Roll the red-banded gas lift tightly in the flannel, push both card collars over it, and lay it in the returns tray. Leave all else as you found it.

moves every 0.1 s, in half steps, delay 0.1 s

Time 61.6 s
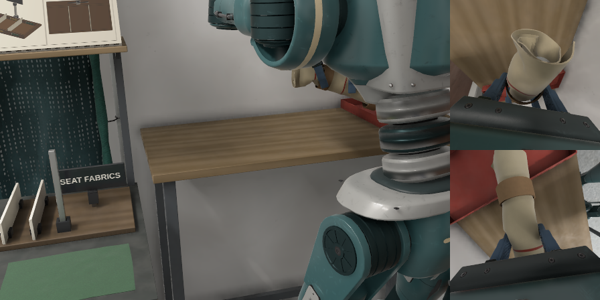C518 R587574600500600500499500400052e651493571 L569568601535591524511471595069e502511529

hold
L501498497500500500526
hold
hold
hold
hold
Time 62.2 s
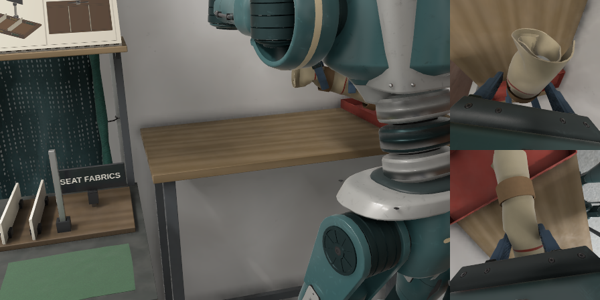C518 R587574600500600500499500400052e651493571 L569568600535591524511471595092e502511529

L500500500
L494484494
L484456487
L475436483
L472432480
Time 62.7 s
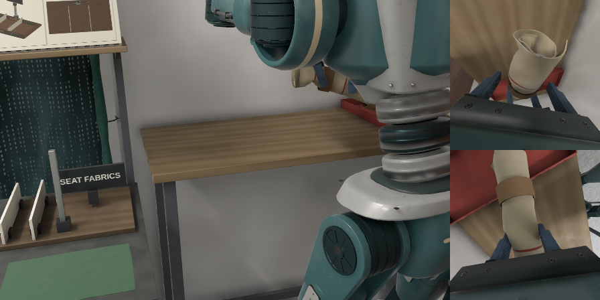C518 R587575600500600500499500400052e651493571 L568564600535590524510471595095e500508528

R508492504 L471440481
R526488514 L461452485
R539486520501490497500 L452462486498502504500
R543486522499470496500 L448470486494502509500
R543488522497452492500 L445476486490502514500
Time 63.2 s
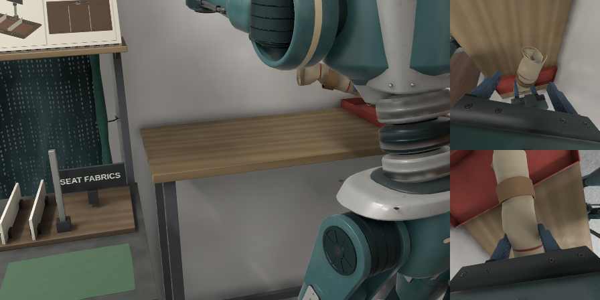C518 R592574602501600500502500400052e654493570 L558549595534591523511471595095e490500524

R543490522496444491500e517516496 L442482485489502517500
R542492520496442491500e513518498 L444490484489502517500
R542492520498440489500e506504498 L444496484489502517500
R539492520498440489500e503496498 L447500485489504517500
R539494522496440491500e508502497 L450506485489504517500
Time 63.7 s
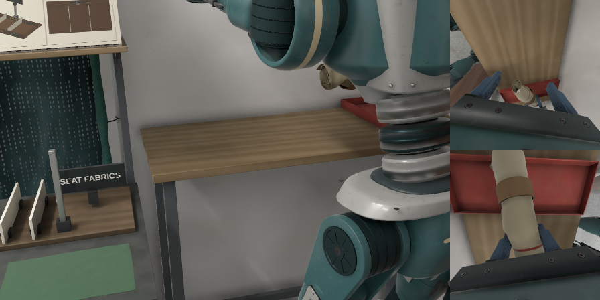C518 R604573609509600499551494414052e658496569 L542545592521597514516483597095e487495522

R538498521496440491500e508502497 L453510487489502517500
R536500519498440489500e508502497 L459514489489502517500
R534498519498440489500e508498495 L463514488491502515500
R532496520496440491500e508496495 L467512490491502515500
R529498519496442491500e511502495 L477508491492502513500
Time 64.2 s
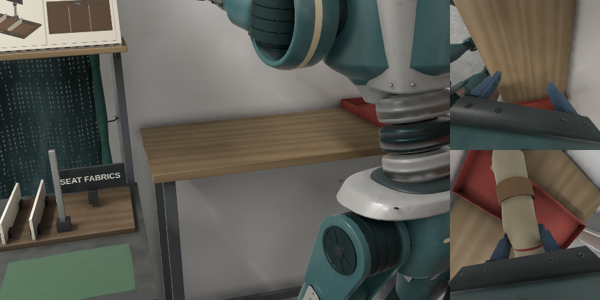C518 R614574614518598503589485456052e660497568 L530548588506600504520495598095e487494521

R528500517498442489500e516512495
R526500514499440491500e519514492 L499502498
R523498513497440492500
R517498511497454492500 L499498498
R508496504499478496500
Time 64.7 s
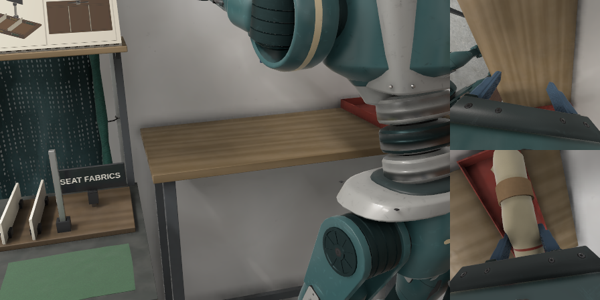C518 R622576619522597512597477510052e664499566 L527549587500600500521500598095e489494522

hold
hold
hold
hold
R499512498
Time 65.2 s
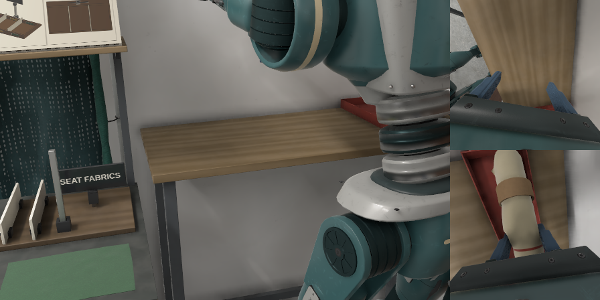C518 R623576620523596513595475520052e665500566 L527549587500600500521500598095e488494522

R499532498
R499540498500498500500
R497536499
R497532499
R499532498
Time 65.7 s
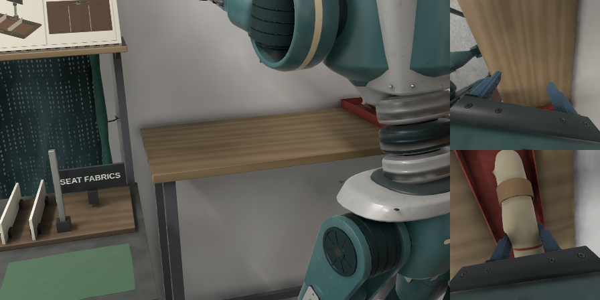C518 R623585620522597513595475520052e663503567 L527549587500600500521500598095e488494522

R501532497
R499528498
R499522498
R499516498
R499512498
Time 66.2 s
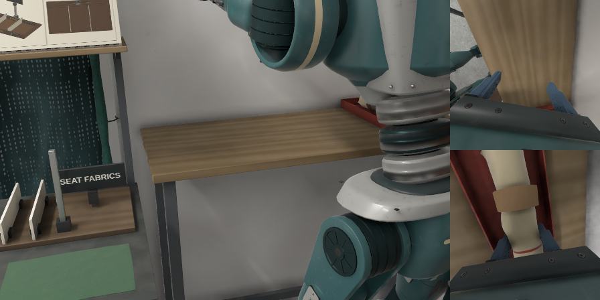C518 R623595620522597514595475520052e661507569 L527549587500600500521500598095e488494522

R499506498
R499502498
hold
hold
hold
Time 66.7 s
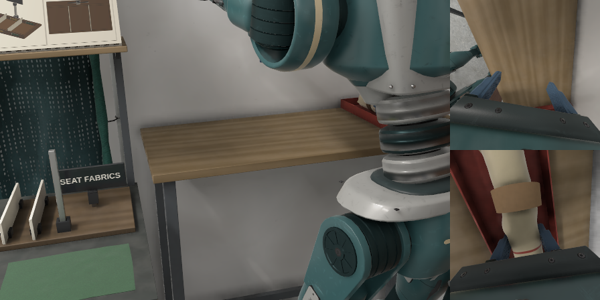C518 R623597620522596514595475520052e661508569 L527549587500600500521500598095e488494522

hold
hold
hold
R500496500500500500500
hold
hold
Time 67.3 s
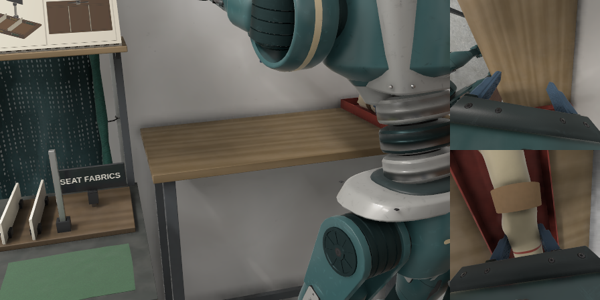C518 R623597620522596514595475520052e661508569 L527549587500600500521500598095e488494522

hold
hold
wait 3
R499500498500500500520
hold
hold
